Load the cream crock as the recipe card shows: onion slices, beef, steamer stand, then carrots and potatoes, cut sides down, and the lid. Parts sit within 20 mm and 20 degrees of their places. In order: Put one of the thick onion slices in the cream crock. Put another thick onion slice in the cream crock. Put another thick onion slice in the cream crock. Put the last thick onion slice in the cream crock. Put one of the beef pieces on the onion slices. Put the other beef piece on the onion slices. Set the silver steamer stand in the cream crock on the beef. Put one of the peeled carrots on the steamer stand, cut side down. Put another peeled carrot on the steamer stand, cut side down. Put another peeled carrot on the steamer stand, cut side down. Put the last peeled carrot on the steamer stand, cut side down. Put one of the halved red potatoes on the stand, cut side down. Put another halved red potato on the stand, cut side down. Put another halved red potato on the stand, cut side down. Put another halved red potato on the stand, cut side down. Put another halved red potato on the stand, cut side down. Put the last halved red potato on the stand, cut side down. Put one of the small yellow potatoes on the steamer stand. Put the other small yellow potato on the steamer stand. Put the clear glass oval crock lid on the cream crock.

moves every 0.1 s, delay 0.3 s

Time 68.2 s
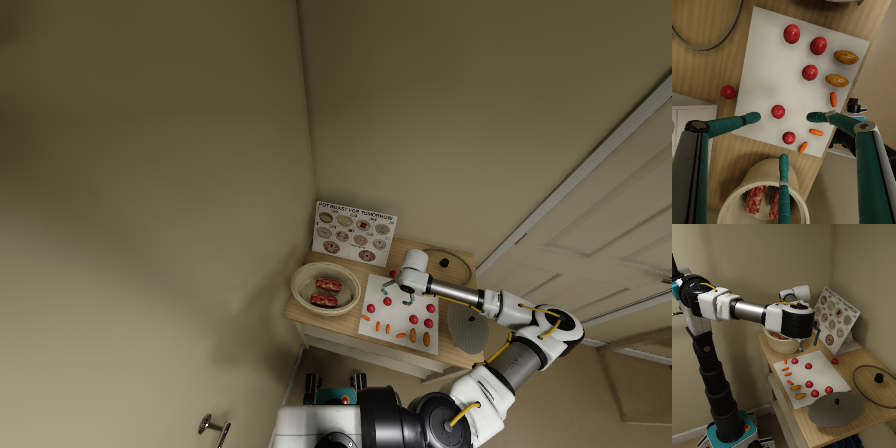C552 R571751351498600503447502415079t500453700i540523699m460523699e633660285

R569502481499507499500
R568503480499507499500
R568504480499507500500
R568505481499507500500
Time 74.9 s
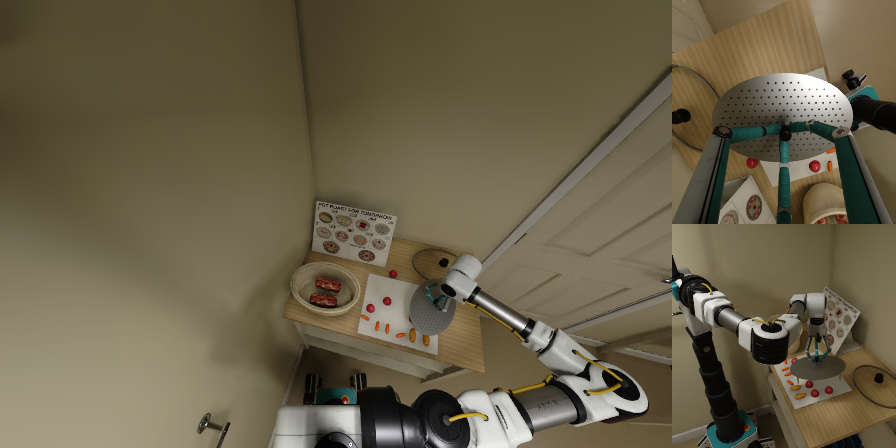C552 R597743341499600502405500468011t500489697i511507698m490506698e639659263

R430480514500522500500
R429481515500521500500e475495557
R428483515500521500500
R427485515500522501500
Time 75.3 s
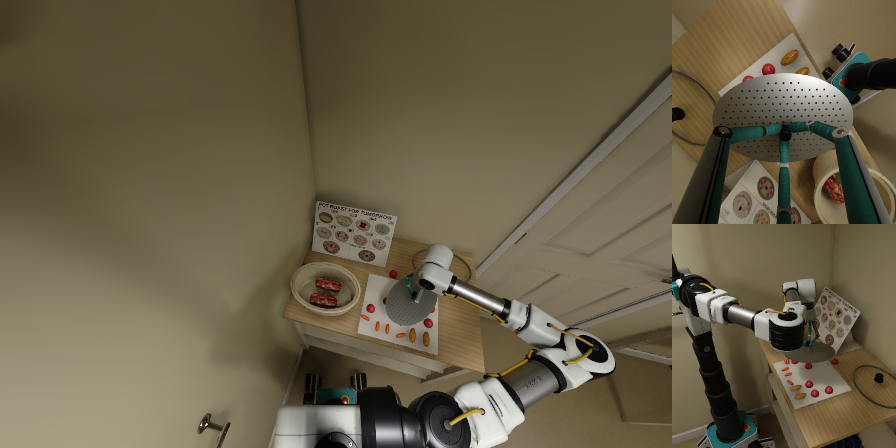C552 R577737345499600502401499489011t500489697i512507698m490506698e636659276

R427486514500522501500
R426488514500522501500
R427489514500522500500
R427490515500522500500
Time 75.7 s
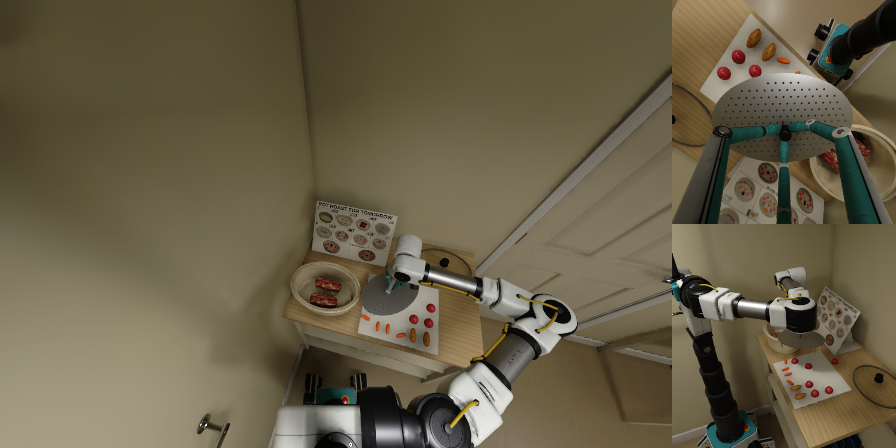C552 R550731350500600502401499517011t500489697i512507698m490506698e623656301

R429492514500522500500e450496544
R430495513501521500500t500528488i459475475e450497539
R430498512501521501500e446498536
R429502512501521501500
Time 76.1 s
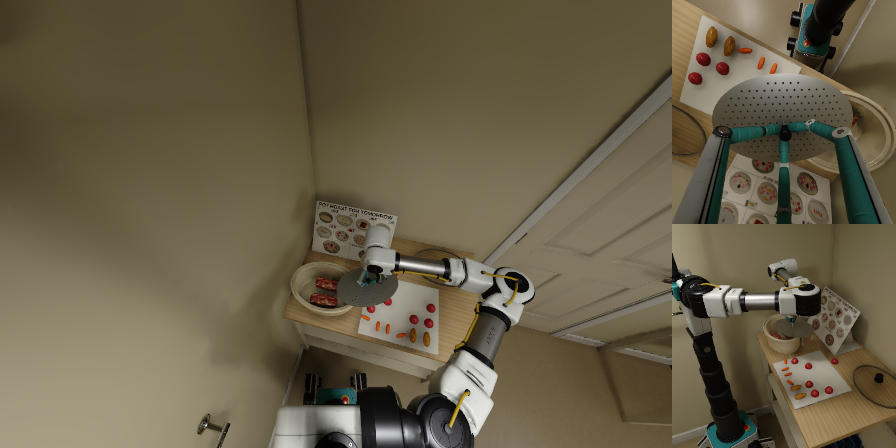C552 R526729355500600501409500541011t500489697i512507698m490506698e606656318

R430509513500520501500
R433516514500518500500
R444526512501514500500
R457533510501510500500
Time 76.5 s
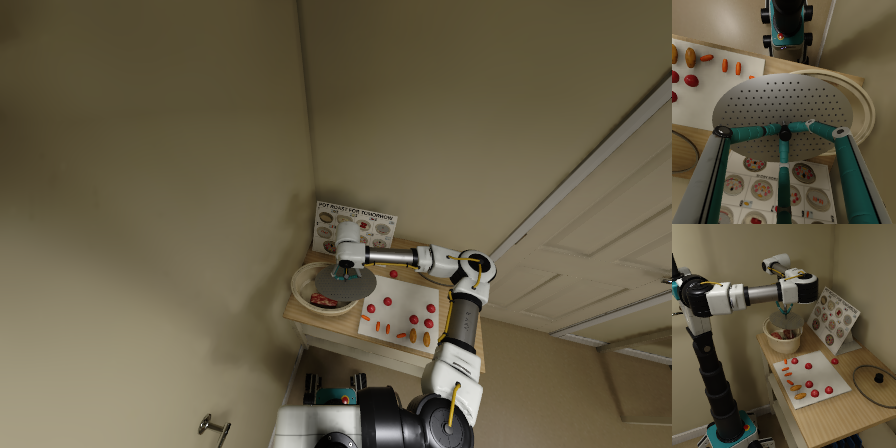C552 R503730359501600501421500562011t500489697i512507698m490506698e587656331

R474544505
R486552502e487529501
R494556500e495528498
R497553499501500501500
